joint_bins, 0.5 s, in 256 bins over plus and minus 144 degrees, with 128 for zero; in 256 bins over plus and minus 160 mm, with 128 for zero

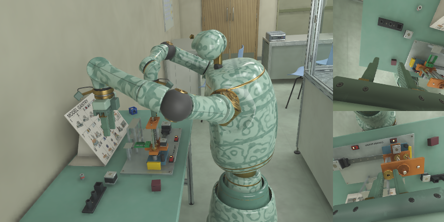R joints 133 -2 -96 91 -92 101 -126, 409 85 232, 0 1 -100, -7 100 1, 24. L joints 147 59 -114 90 -117 131 -18, 503 386 297, 1 0 -100, 0 -100 0, 46. Torso joints 216. Base. Camera 142 1220 704, 17 -91 -37, -99 -15 -8

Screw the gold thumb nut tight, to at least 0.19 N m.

128 128 128 128 127 128 181 30 128 128 128 128 128 128 128 106 128 128 128 128
